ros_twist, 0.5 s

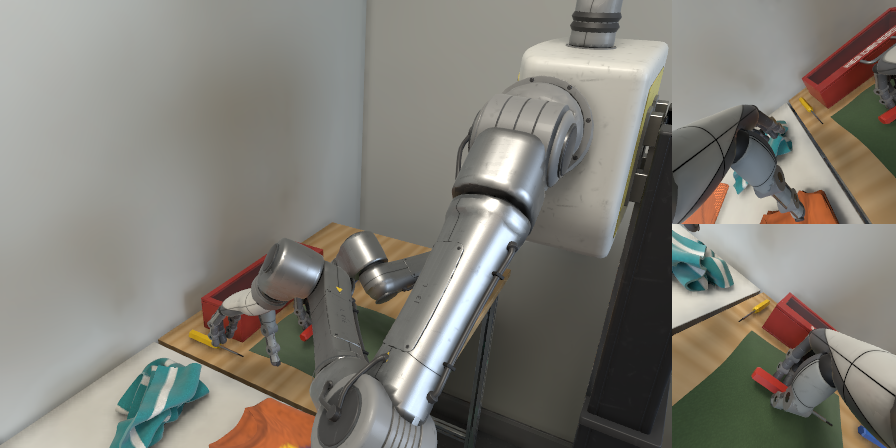R 505 81 848, 3 0 -100, 100 6 3, 16, tips 15 27 135, 25 59 136, 6 60 135, -11 58 132. L 482 304 942, 0 0 -100, -100 -1 0, 104, tips 9 10 133, 25 -112 135, 7 -113 135, -11 -113 131. Base. Camera -85 913 1570, 49 -77 -42, -84 -54 1

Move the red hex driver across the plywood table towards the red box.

right_twist: {linear: {x: 0.018, y: 0.002, z: -0.052}, angular: {x: 0.00, y: 0.00, z: 0.00}}
right_gripper: {position: 0.001}
right_thumb: {thumb_x: 0.000, thumb_y: 0.000, thumb_z: 0.000}
right_index: {index_x: 0.000, index_y: 0.000, index_z: 0.000}
right_middle: {middle_x: 0.000, middle_y: 0.000, middle_z: 0.000}
right_ring: {ring_x: 0.000, ring_y: 0.000, ring_z: 0.000}
left_twist: {linear: {x: 0.000, y: 0.000, z: 0.000}, angular: {x: 0.00, y: 0.00, z: 0.00}}
left_gripper: {position: 0.104}
left_thumb: {thumb_x: 0.000, thumb_y: 0.000, thumb_z: 0.000}
left_index: {index_x: 0.000, index_y: 0.000, index_z: 0.000}
left_middle: {middle_x: 0.000, middle_y: 0.000, middle_z: 0.000}
left_ring: {ring_x: 0.000, ring_y: 0.000, ring_z: 0.000}
cmd_vel: {linear: {x: 0.000, y: 0.000}, angular: {z: 0.000}}
